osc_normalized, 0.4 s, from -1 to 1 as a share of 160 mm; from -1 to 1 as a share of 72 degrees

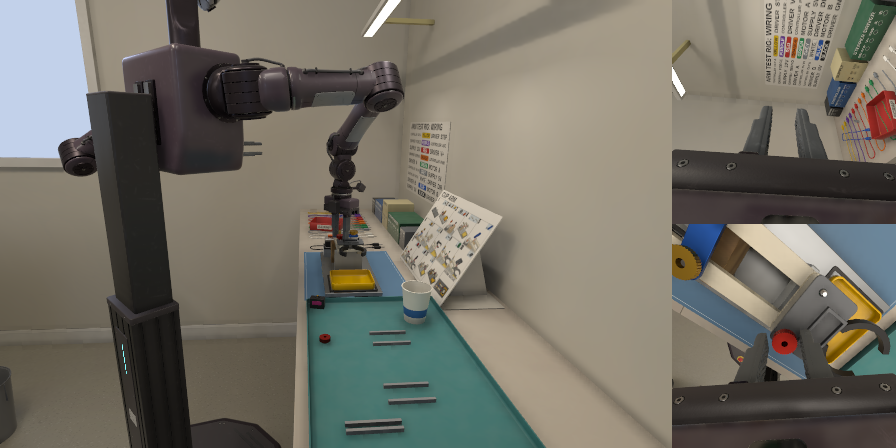R 446 -161 1010, -1 0 -100, 0 -100 0, 33. L 446 264 1258, 94 -35 1, 1 0 -100, 24. Base. Camera -413 -919 1349, 72 65 -26, 67 -74 2

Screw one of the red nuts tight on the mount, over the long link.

[0.001, -0.003, 0.000, 0.004, -0.002, 0.641, 0.53, 0.000, 0.000, 0.000, 0.000, 0.000, 0.000, 0.57, 0.000, 0.000, 0.000]
